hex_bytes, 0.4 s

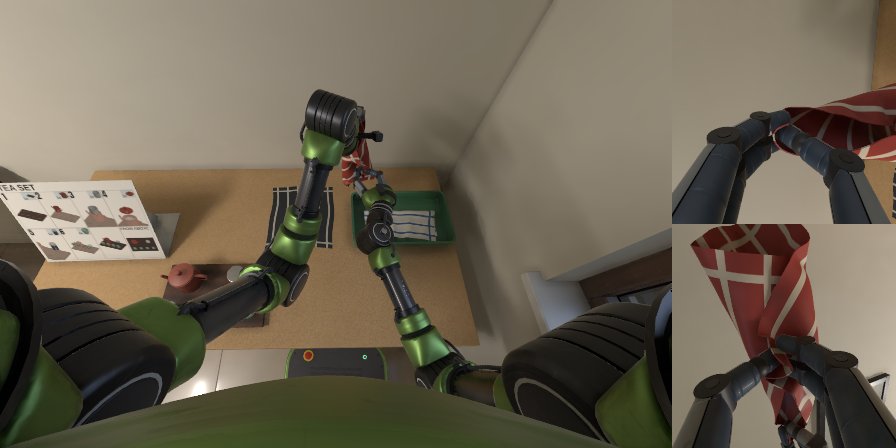R 75 614 520, -39 10 92, -92 2 -39, 0, tips 0 -9 144, 12 1 146, -12 0 145. L 55 465 565, 29 37 88, -4 93 -37, 0, tips 0 1 143, 12 -3 146, -12 -1 147. Base. Camera 1655, 0 88 48, 100 0 0

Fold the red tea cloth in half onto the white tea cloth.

81D7B978085F8B0782FFF80080080080080080080080080080082D81074879747FFFF800800800800800800800800800800800800
